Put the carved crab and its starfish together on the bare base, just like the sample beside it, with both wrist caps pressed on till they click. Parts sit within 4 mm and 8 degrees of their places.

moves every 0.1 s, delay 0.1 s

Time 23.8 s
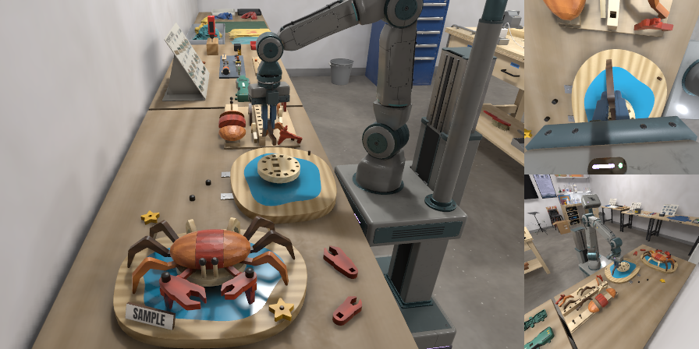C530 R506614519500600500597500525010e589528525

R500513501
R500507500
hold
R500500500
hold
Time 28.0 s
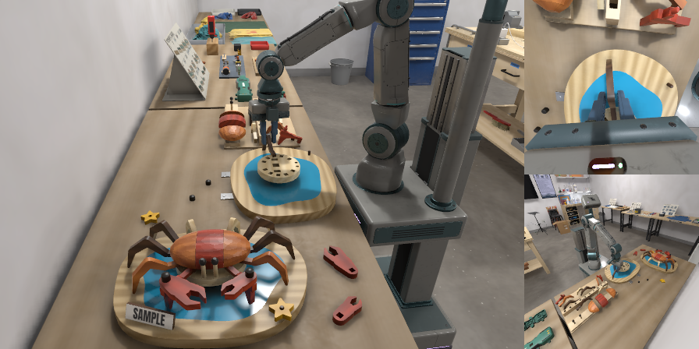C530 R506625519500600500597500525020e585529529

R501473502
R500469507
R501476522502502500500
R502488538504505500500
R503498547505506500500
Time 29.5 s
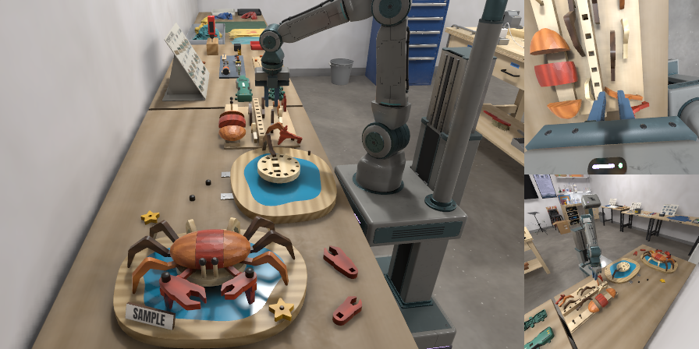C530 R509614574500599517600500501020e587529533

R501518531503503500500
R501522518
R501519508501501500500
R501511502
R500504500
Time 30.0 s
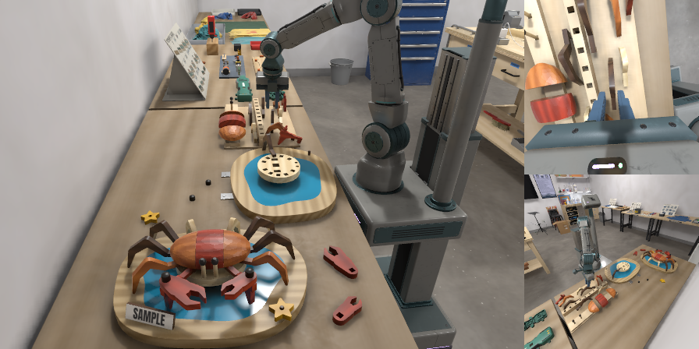C530 R510623588501598521600500496020e582530540

hold
hold
R500502501
R500505501
R501510502
R501512502
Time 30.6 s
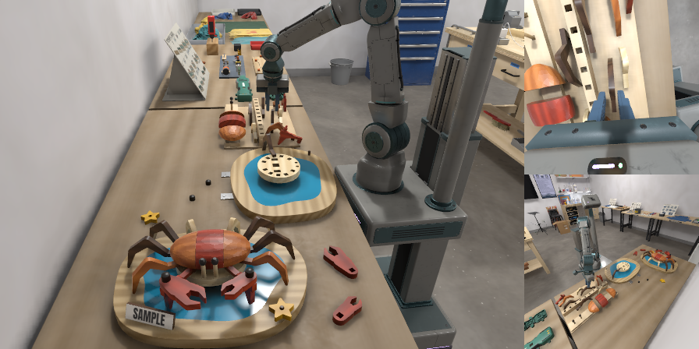C530 R510625588501598521600500496020e581530541

R501513503499500500500e498502509
R501513503
R501511503
R500507502
R500503501
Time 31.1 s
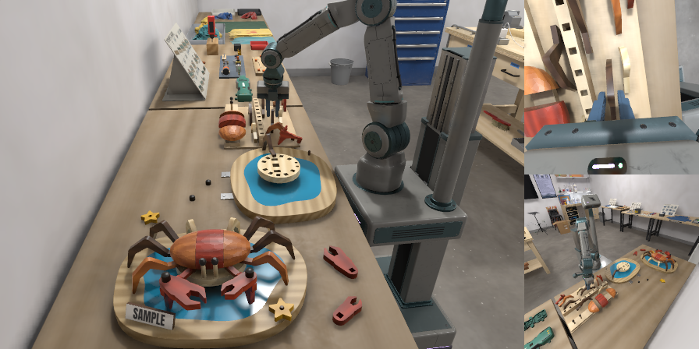C530 R511631590501598520600500496020e580531544

hold
hold
R500500500500500500480
hold
hold
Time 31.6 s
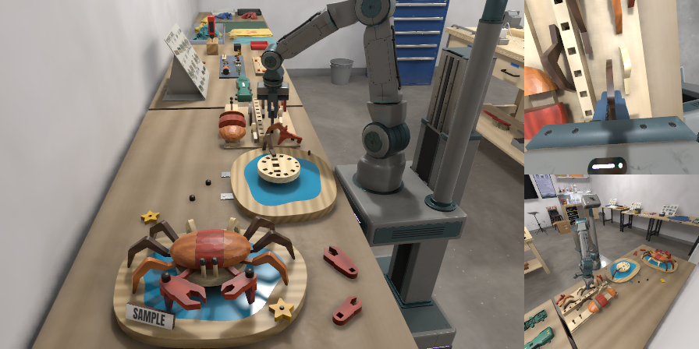C530 R511632590501598521600500496010e580531545

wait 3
R500493500
R500485500
R500476500
R500470500
R500464499
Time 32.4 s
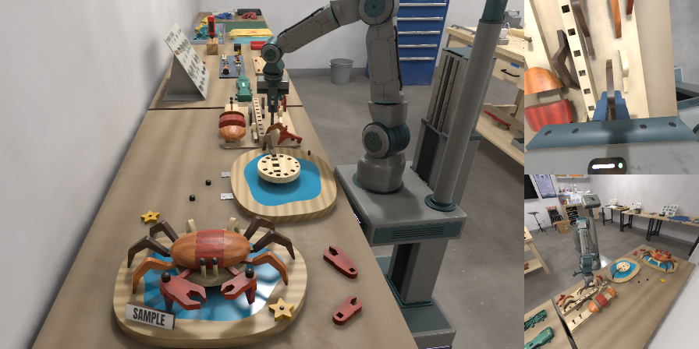C530 R511625590501598520600500496010e581531543

R500460499
R500458498
R499460494
R496470480499495500500
R493482465497489499500
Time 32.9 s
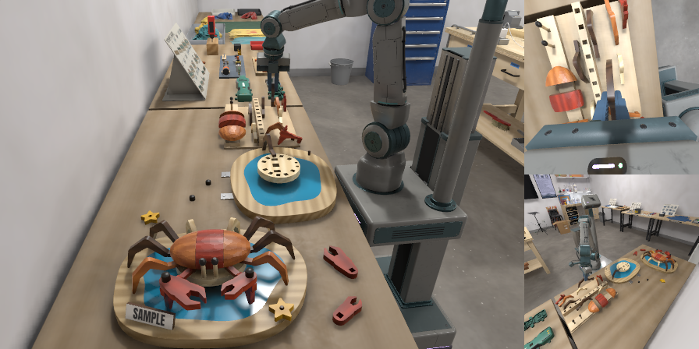C530 R511604588500598520600500496010e586529536

R491492455496486498500
R490498452496485498500
R489501450496485499500
R489500450496485499500
R490500449496485499500
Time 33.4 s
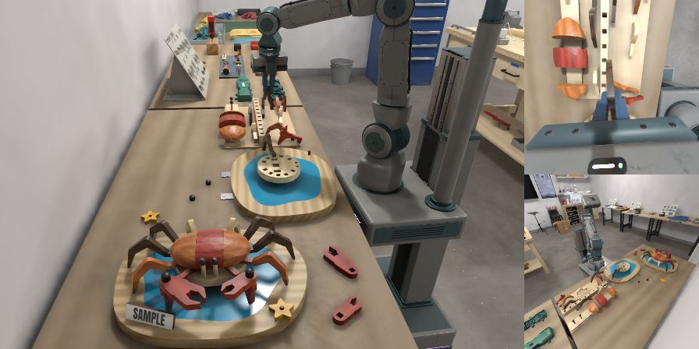C530 R506601564498599514598499522010e589528530

R490500449496485498500
R490500449496486498500
R489501450496486499500
R489500450495485499500
R490499450495485499500
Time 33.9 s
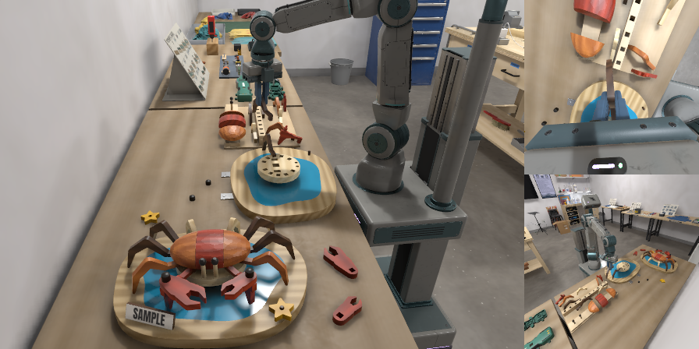C530 R500602538498600507588498547010e588528528

R490501450496485498500
R491504452496486498500
R492512462497489499500e484502509
R495521475498493500500
R497528489
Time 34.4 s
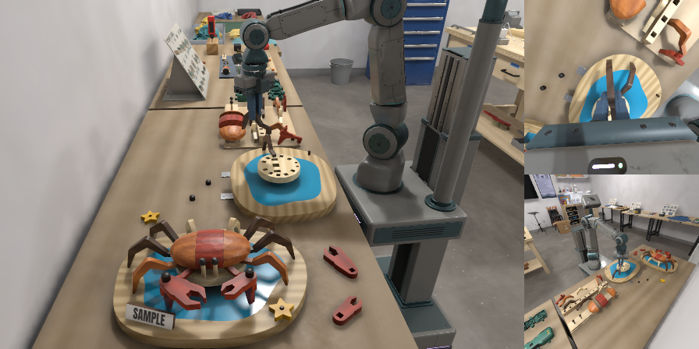C530 R496605515500600501575500566010e581529531

R499529495499499500500
R500527499
R500524501
R500519501
R500513500
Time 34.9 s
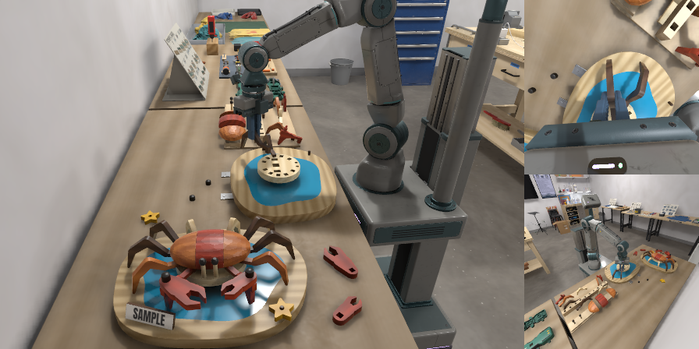C530 R495619513500600500574500567010e575531534

R500506500
hold
hold
R500501501
R500502501
hold
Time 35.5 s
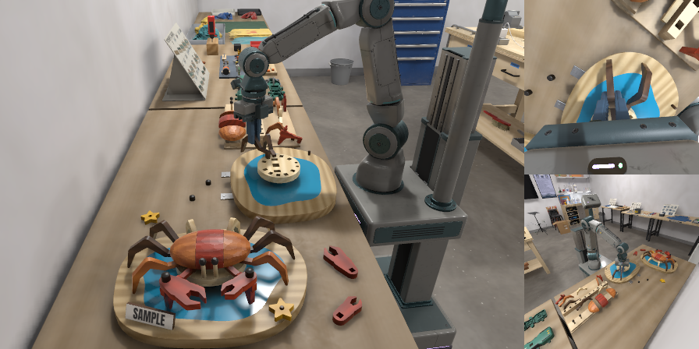C530 R495621513500600500574500567010e574531535

R500500501
hold
hold
hold
R499500499500499501500
hold
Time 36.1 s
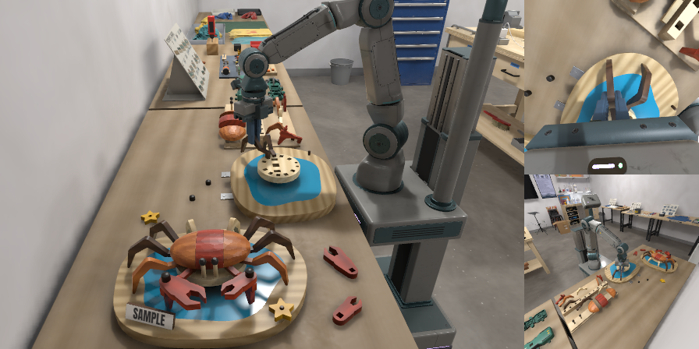C530 R495622513500600500574500567010e574531535

R500502500
R500503500
R500503501
R499503501500500500500
R499503501
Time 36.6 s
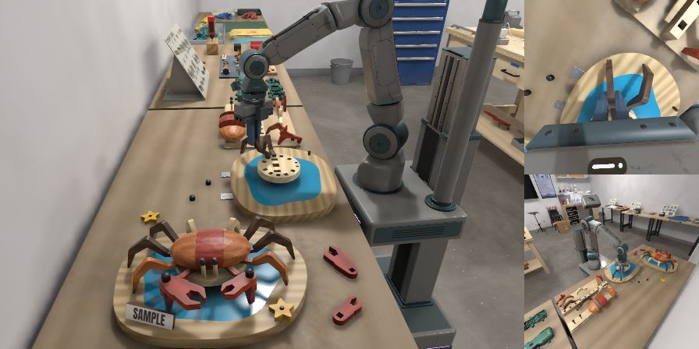C530 R495623513499600500573501568010e574531535

R499503501
R499503501
R499503501
R499504501
R500500500500500500500
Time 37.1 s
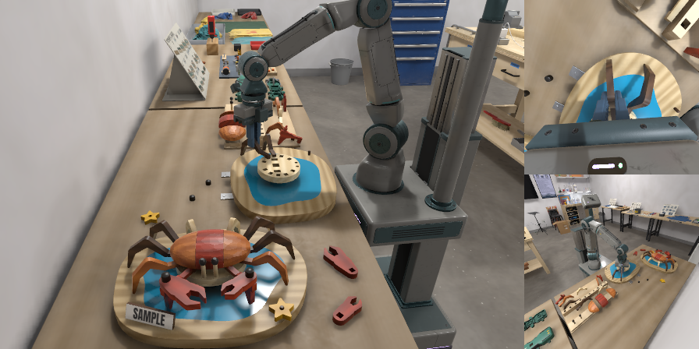C530 R495624513500600499573501568010e573531535

R500498501
hold
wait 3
R499500501501500501500
hold
R500501501
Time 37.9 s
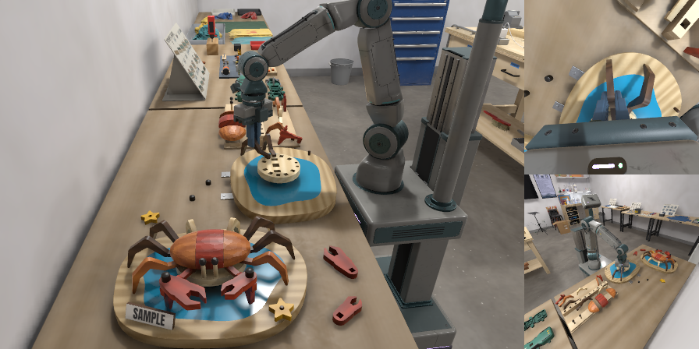C530 R495624513500600499573501568010e573531535

R500502501
hold
R500502501
R500502500
R499502500
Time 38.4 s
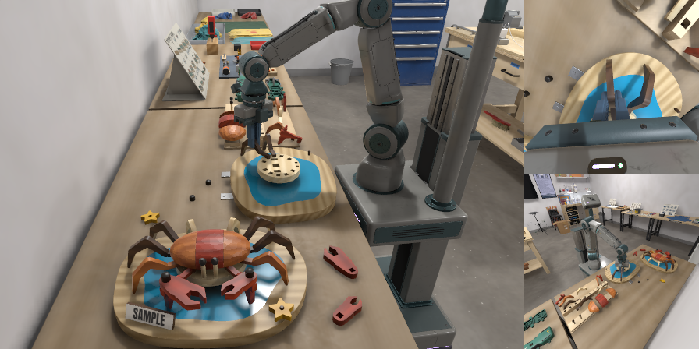C530 R495624513499600499574501568010e573531535

hold
hold
R500501501500500500515
R500501501500500500510
hold
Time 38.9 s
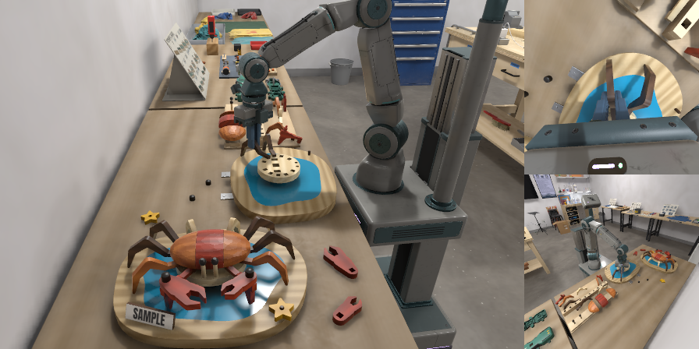C530 R495625513499600500573501568022e573531535

hold
hold
hold
R500491500
R500482500
R500472501
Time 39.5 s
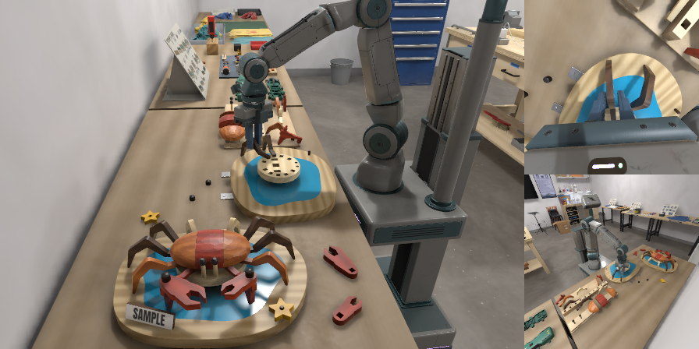C530 R495624513500600500573501568020e573531535

R500468506
R501476523501504500500
R502488540502508501500
R502497549502510501500
R503501549503510501500
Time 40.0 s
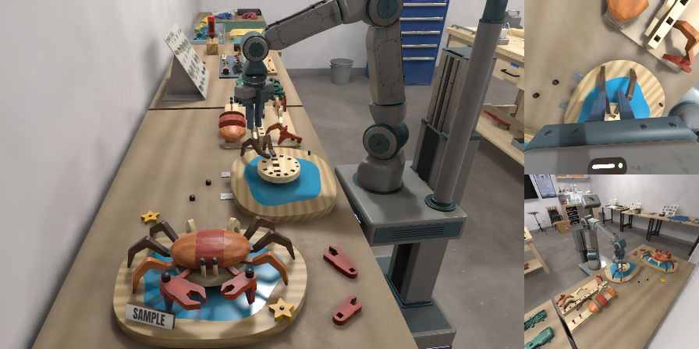C530 R495612522499600501577500564020e580530532

R503502550503509501500
R503502550503509501500
R504501550503510501500
R504501549503510501500
R504501550503509501500
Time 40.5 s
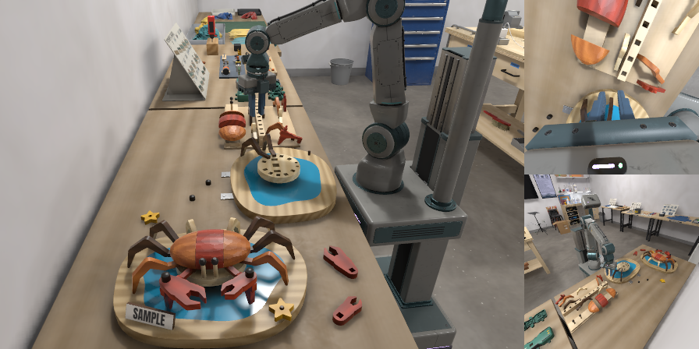C530 R497612548497600506587499550020e582529534

R504502550503509501500
R503502550503510501500
R502501550503510501500
R502501550503509501500e494504519
R504501550503509501500
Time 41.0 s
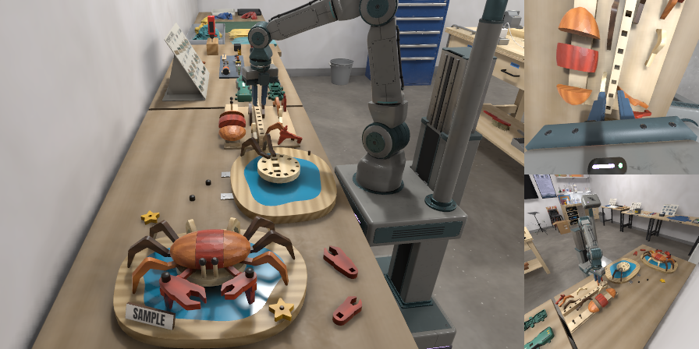C530 R499613574497599511594499534020e580530540

R504502550503510501500
R503502549503510501500
R503502549503509501500
R504501550503509501500
R503501550503510501500
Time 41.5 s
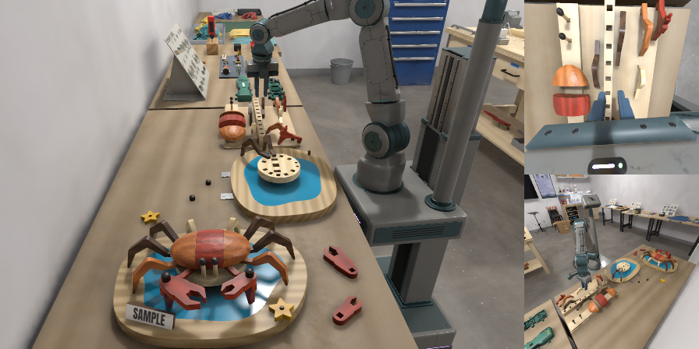C530 R501614600498599516598499517020e576533550

R503503549503509501500
R502511542502507501500
R501518532502505501500
R500521519501503500500e495508516
R501518509
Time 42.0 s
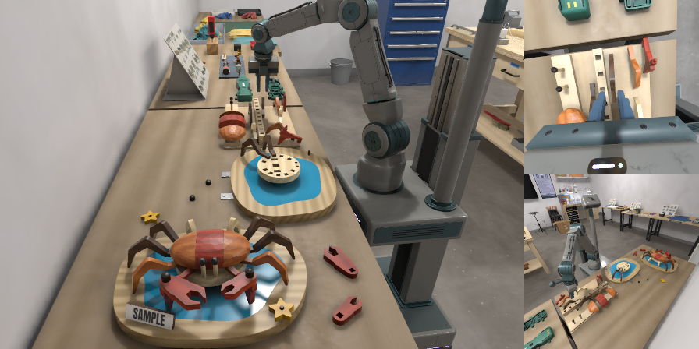C530 R502618622499598520600500503020e571538561

R501511503
hold
hold
hold
R500504500
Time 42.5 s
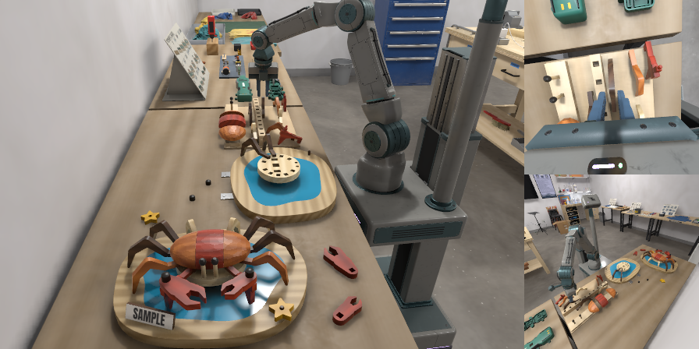C530 R502623625499598520600500502020e570539564

R500508501
R501513503500501500500
R501516503
R501515502
R500511501501500500500
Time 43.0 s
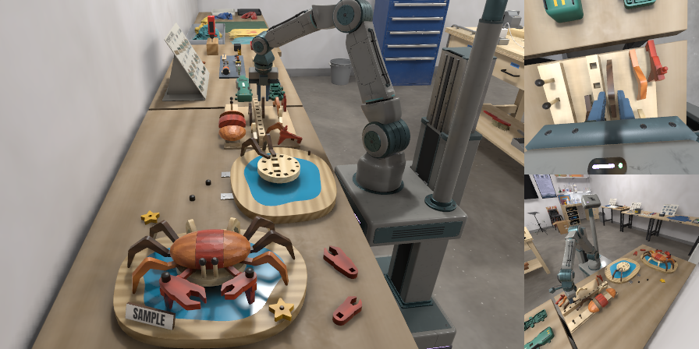C530 R502628626500598520600500501020e569540565

R500505501
R500502501
hold
R501500500500500500480
hold
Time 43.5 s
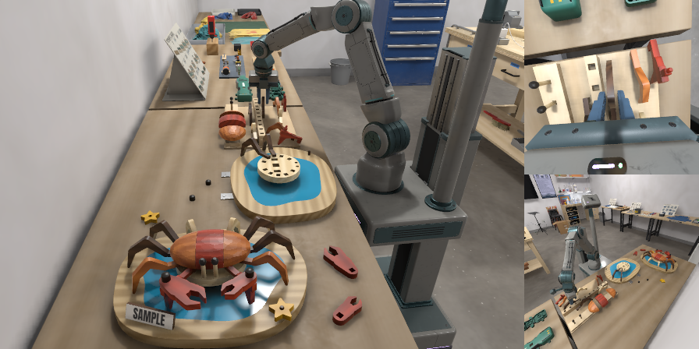C530 R503631626500598521600500501019e568541566

hold
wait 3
R500493500
R500485500
R500476500
R500470500
